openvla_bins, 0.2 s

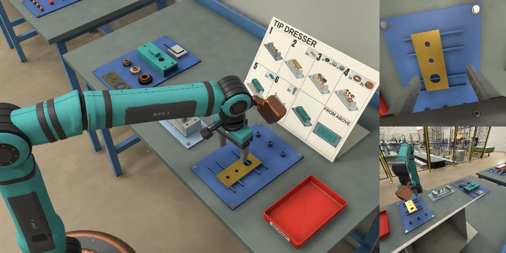R 128 71 1204, 9 66 74, -67 -51 54, 75. Camera 1018, -7 -69 -72

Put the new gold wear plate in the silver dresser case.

132 141 137 129 130 130 173
